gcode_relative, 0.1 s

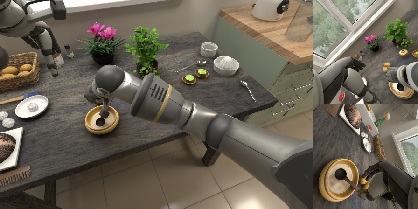R 627 17 97, 30 -22 -93, 60 80 0, 31, tips 12 18 105, 20 61 106, 5 61 105, -9 34 55, -18 33 50. L 592 81 306, 0 0 -100, -100 0 0, 81, tips 13 10 103, 18 -89 104, 3 -89 105, -11 -90 102, -24 -88 86. Camera 196 -27 530, 62 -23 -75, -35 -94 0

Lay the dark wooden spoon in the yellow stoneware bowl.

T1 G91 G1 X-2.2 Y-3.8 Z6.7 A0.7 B0.6 C-0.4 S37.6
